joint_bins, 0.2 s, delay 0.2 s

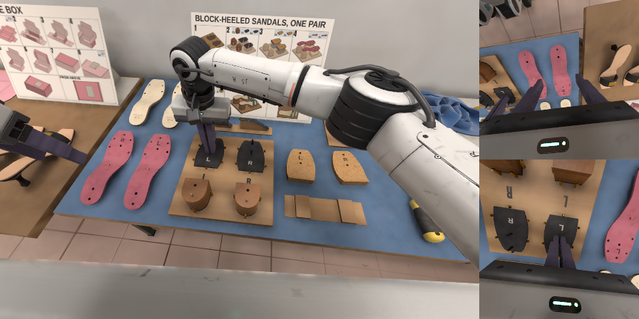R joints 83 -12 -87 55 -97 90 -110, 484 107 34, 0 0 -100, 6 100 0, 5. L joints 128 97 -111 130 89 -92 30, 357 400 148, 27 -1 -96, 6 100 0, 85. Torso joints 357. Head 3 55. Camera 142 3 466, 57 3 -82, 5 -100 0

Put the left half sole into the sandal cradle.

128 128 128 128 128 128 128 59 128 128 128 128 128 128 128 169 128 128 128
